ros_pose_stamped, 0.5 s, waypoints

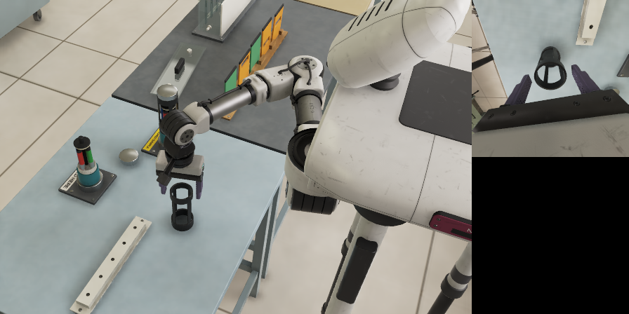R 572 -45 136, 0 0 -100, 97 24 0, 80. Base. Camera 152 759 1205, 23 -66 -72, -93 -37 5
pose: {position: {x: 0.5725, y: -0.0447, z: 0.1355}, orientation: {x: -0.618, y: -0.786, z: 0.002, w: 0.001}}
gripper: {position: 0.0802}
base: {forward: 0.0000, left: 0.0000, turn_left: 0.000}

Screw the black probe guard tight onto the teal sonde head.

pose: {position: {x: 0.5724, y: -0.0447, z: 0.1244}, orientation: {x: -0.618, y: -0.786, z: 0.002, w: 0.000}}
gripper: {position: 0.0402}
